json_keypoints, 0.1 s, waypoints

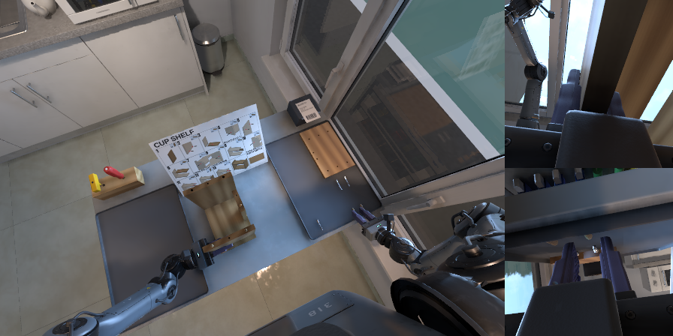R 139 -483 34, 77 0 -64, 1 100 1, 26. L 248 59 127, 1 -100 2, 100 1 0, 20. Base. Camera 209 -21 967, 30 -13 -94, -40 -92 0
{"right": {"points": [46.9, -482.5, 111.2, 138.7, -505.6, 34.0, 139.0, -459.6, 34.3]}, "left": {"points": [247.0, 179.4, 124.5, 267.8, 59.5, 126.8, 227.5, 59.3, 126.9]}, "base": [0.0, 0.0, 0.000]}

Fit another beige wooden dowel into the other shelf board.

{"right": {"points": [46.9, -482.4, 104.5, 138.5, -505.8, 27.1, 138.9, -459.8, 27.3]}, "left": {"points": [248.1, 179.0, 126.6, 258.1, 59.0, 126.9, 238.1, 59.0, 127.1]}, "base": [0.8, -0.2, 0.000]}
